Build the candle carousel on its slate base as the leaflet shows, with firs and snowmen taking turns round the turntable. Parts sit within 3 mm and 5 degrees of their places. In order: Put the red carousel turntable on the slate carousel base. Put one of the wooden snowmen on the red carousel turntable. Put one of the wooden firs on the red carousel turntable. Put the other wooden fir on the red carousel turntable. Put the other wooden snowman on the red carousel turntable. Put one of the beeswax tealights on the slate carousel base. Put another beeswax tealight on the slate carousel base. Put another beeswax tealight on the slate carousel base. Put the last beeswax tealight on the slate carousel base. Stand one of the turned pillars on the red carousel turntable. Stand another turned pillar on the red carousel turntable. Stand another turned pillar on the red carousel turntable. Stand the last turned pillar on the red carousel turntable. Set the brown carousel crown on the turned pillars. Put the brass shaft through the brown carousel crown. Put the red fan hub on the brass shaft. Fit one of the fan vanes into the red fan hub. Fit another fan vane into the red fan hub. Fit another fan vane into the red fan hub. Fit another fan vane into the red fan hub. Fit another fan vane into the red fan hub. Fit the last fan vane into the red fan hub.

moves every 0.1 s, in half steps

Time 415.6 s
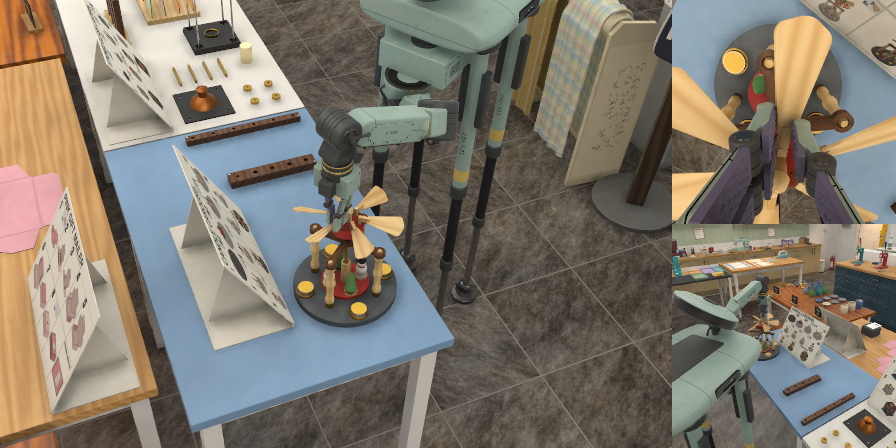C544 R504795553500600503417498556012e563770610

R500506500
R500506500
R500506500
R500504500
R500504500
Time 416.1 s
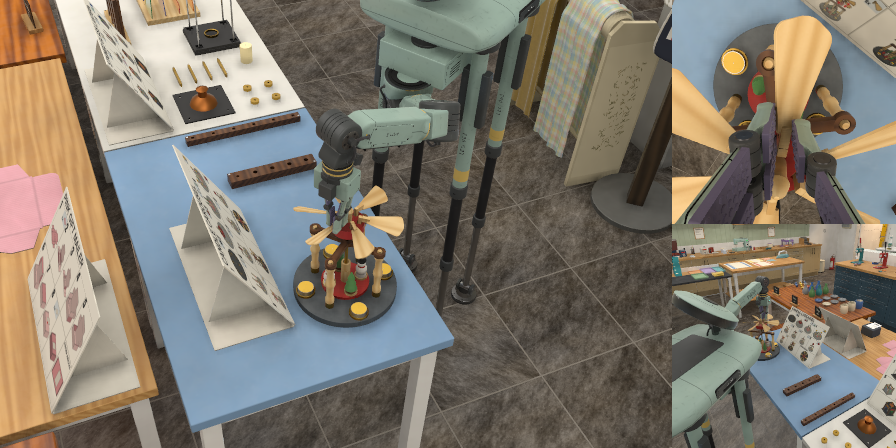C544 R504796553500600503417498556012e564771609

hold
R499502498
R499502498
R500502500
R501502502
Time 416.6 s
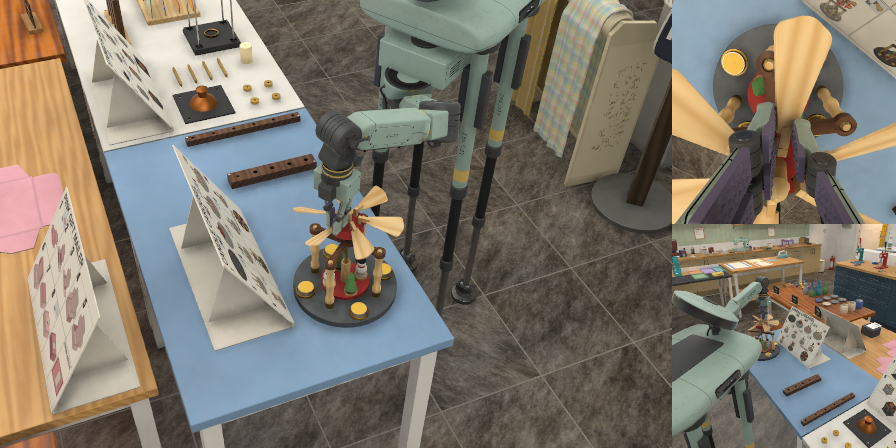C544 R504797553500600503417498556012e564771609

R498502501
R498504501
hold
R500500500
hold
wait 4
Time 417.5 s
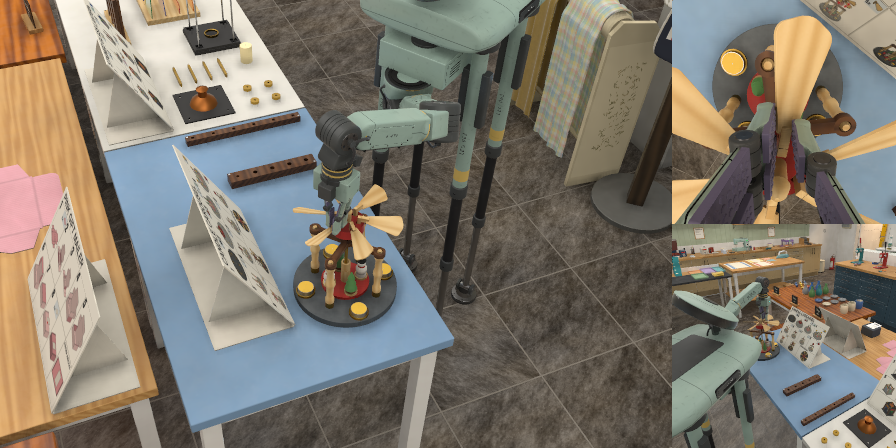C544 R504797553500600503417498556012e564771609

R500500500500500500514
R500500500500500500506
hold
hold
hold
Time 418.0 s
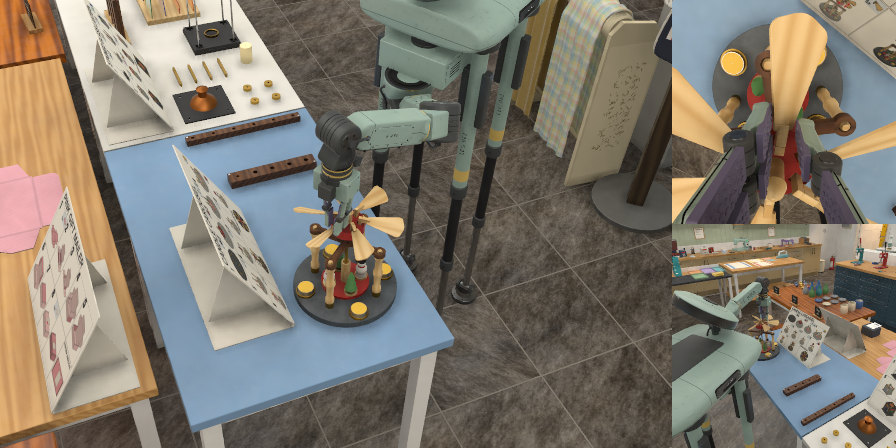C544 R504797553500600503417498556018e564771609

R500496500
R500492500
R500486500
R501482502
R501478502
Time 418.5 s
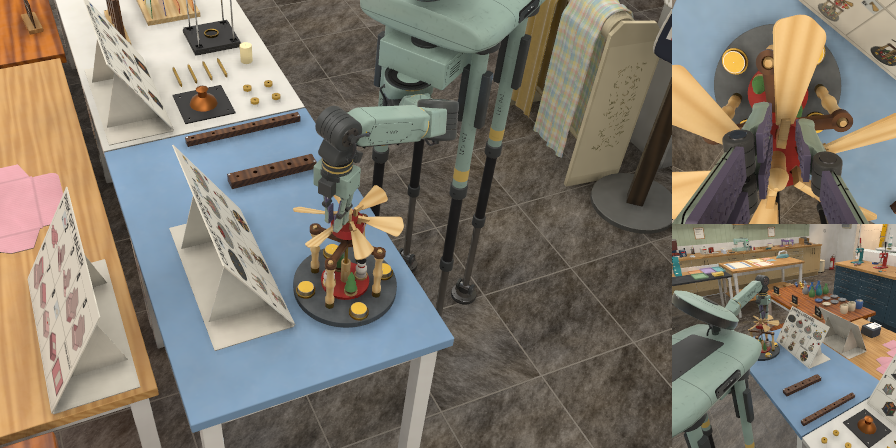C544 R504794553500600503417498556018e563770610

R500476500
R500476500
R500478500
R502482499
R502488499e493488507
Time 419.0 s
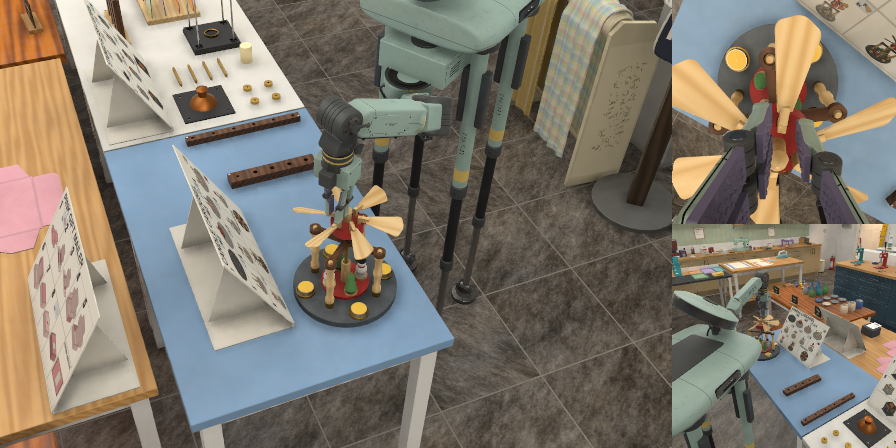C544 R504788553499600503417498556018e559768611

R500494500
R500496500
hold
hold
R500500500498500501500
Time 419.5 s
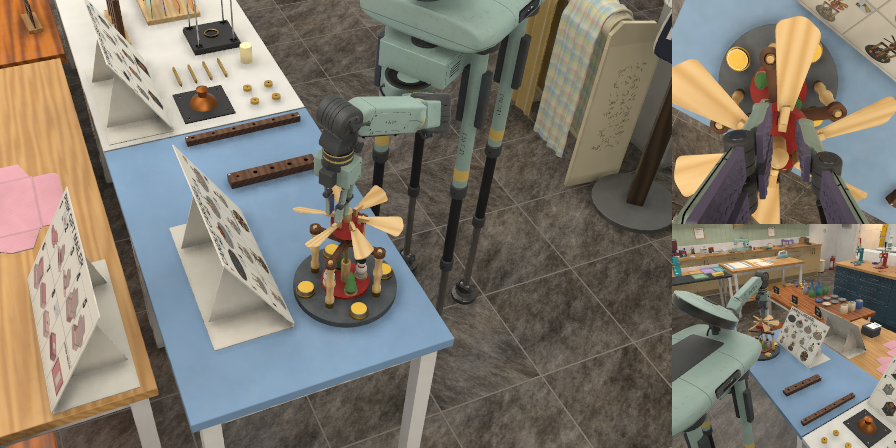C544 R504787553500600503417498556018e559767611

R497496502495500503500
R494490506492498505500
R492484513487498506500e530494507
R489480519485496507540e536496508
R487482528485494507540e539496508
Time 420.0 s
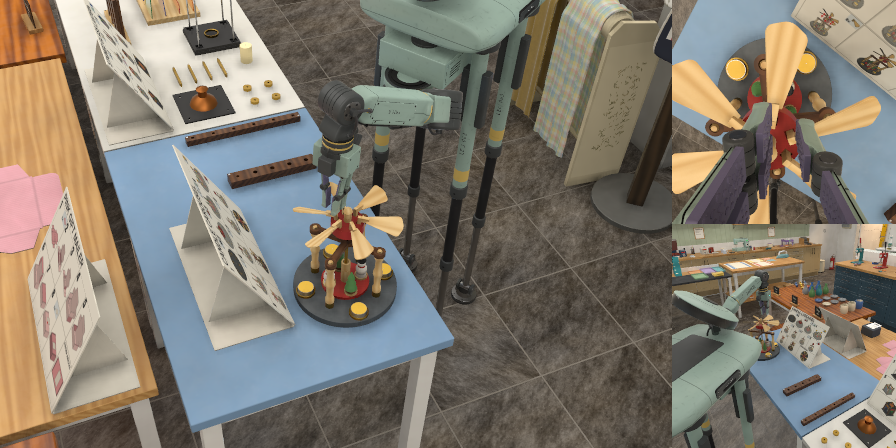C544 R502784556495600493416499554020e565765613

R484482539487490506540e537496509
R482488552492488505538e534496509
R481494562493484504500e530496509
R481498570495482503500e525498510
R480496572497482502500e519498507
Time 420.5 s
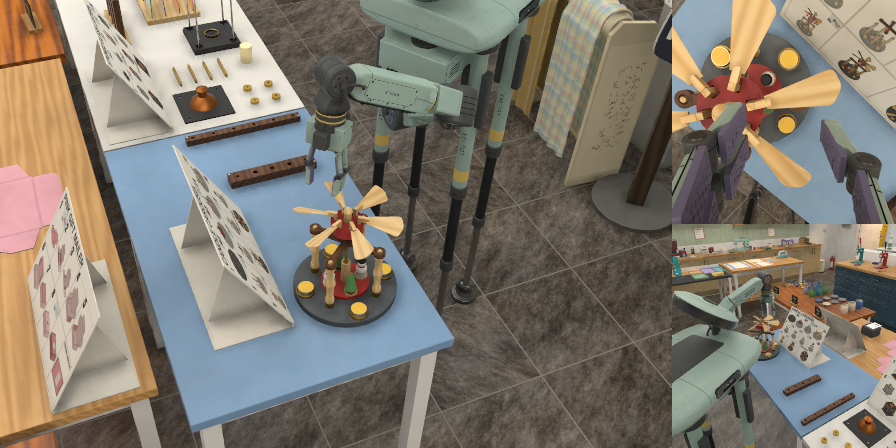C544 R497782572493598484410500543060e573764615

R481498574498482501500e513496506
R484500575498482501540e512496504
R487504575497480502540e512498504
R488508574497480502540e510500505
R493512574497478502540e510500505
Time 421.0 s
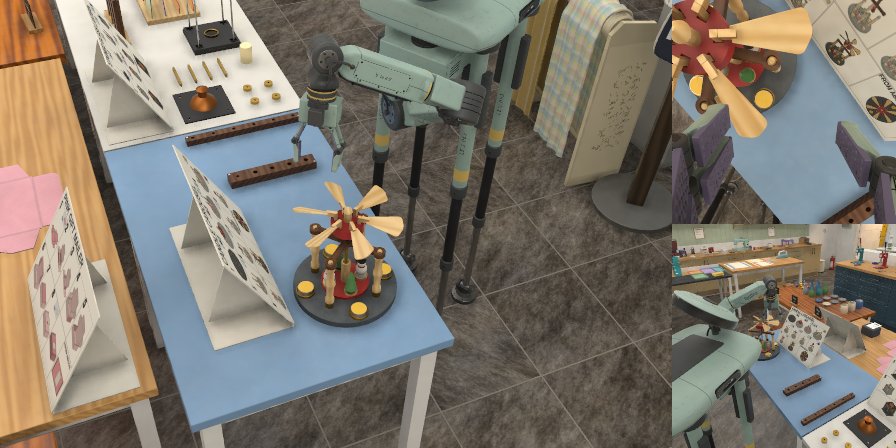C544 R494783591494597479404500526083e577763617

R495514577496478500540e509498506
R498514578494480502533e507498503
R497518580494480502500e500498500
R496518579496478500500e492498498
R496516579496478500500e483498496
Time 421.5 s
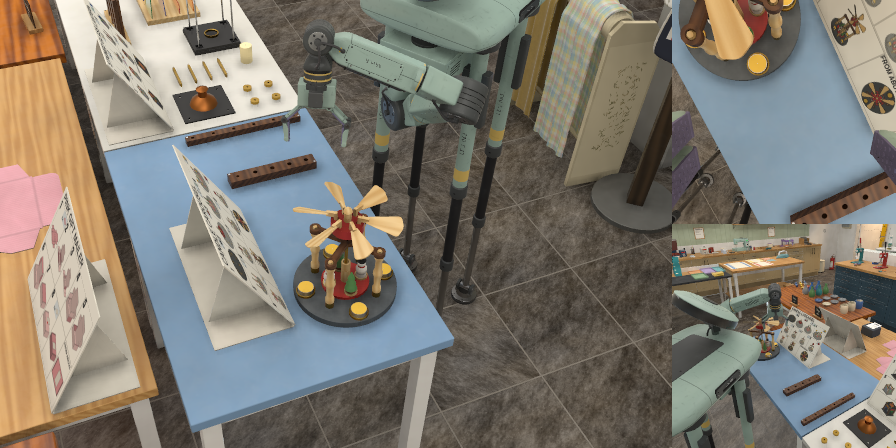C544 R493787611498596471400500507120e578762618

R497514576494480499500e477500494
R498514575494482499500e468500492
R495516570496482500500e465500490
R495514565497482499500e462500489
R496514553499486498500e464500492
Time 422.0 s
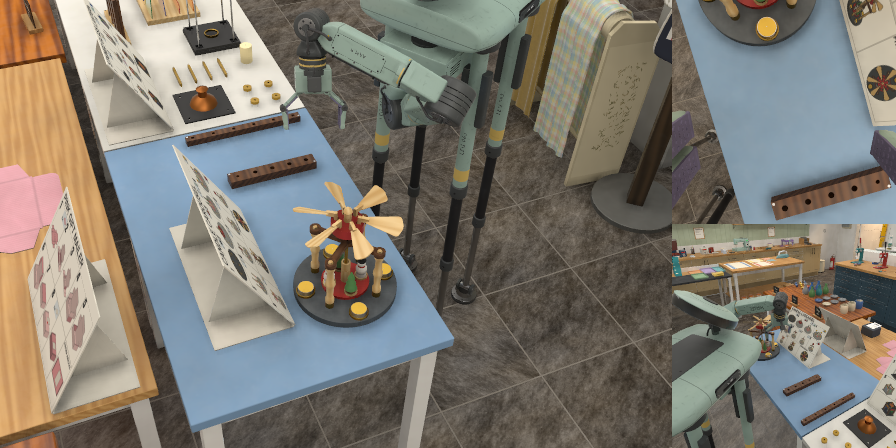C544 R492791630503594467400500490120e570762616

R498514544499490498500e470502493
R497512533500492500500e478502495
R499510524501494502500e486502497
R499506513
hold
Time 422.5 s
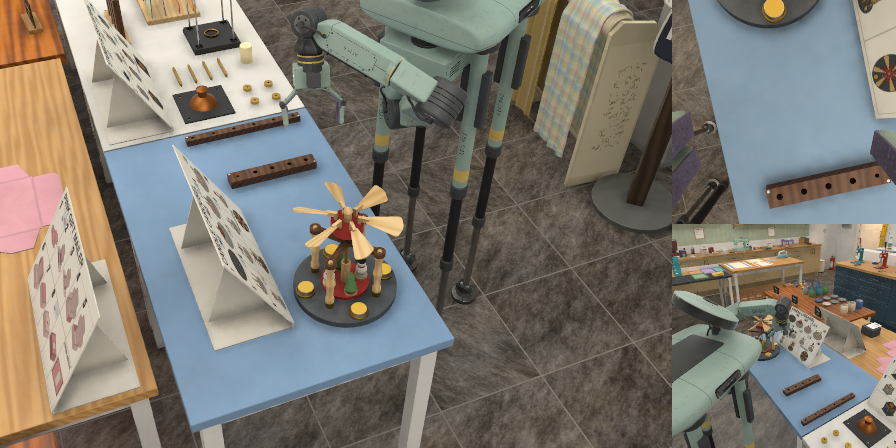C544 R492793636504594466401499485120e565762615

hold
hold
hold
hold
hold
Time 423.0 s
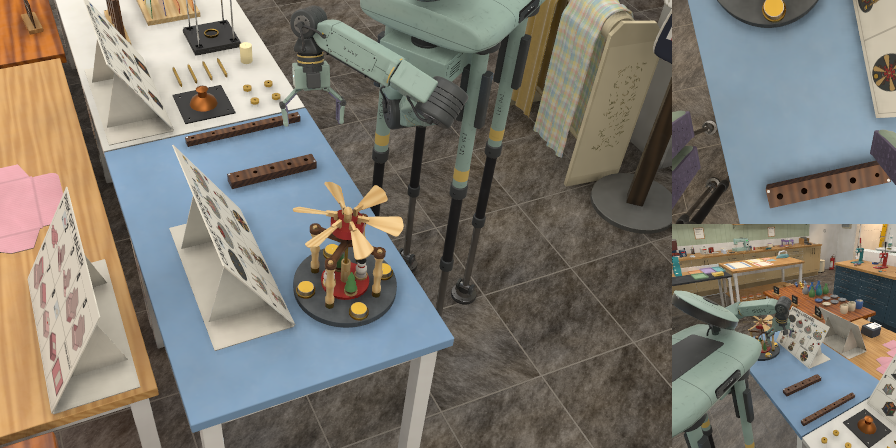C544 R492793636504594467401499485120e565762615

hold
